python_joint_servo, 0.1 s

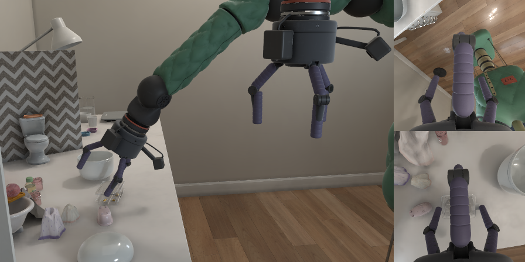R joints 8 67 12 52 -56 20 13, 807 -244 46, 54 -8 -84, 29 -92 28, 99. L joints -13 26 9 107 -28 46 34, 485 100 244, 0 0 -100, 0 -100 0, 102. Torso joints 255. Camera 700 587 369, -14 -96 -25, -99 14 0
right.servo_j([0.144, 1.169, 0.214, 0.904, -0.984, 0.343, 0.225])
right.gripper.move(0.099)
left.servo_j([-0.230, 0.448, 0.162, 1.866, -0.484, 0.806, 0.592])
left.gripper.move(0.102)
torso.move(0.255)

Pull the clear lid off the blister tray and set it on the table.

right.servo_j([0.151, 1.120, 0.244, 0.943, -1.008, 0.334, 0.248])
right.gripper.move(0.095)
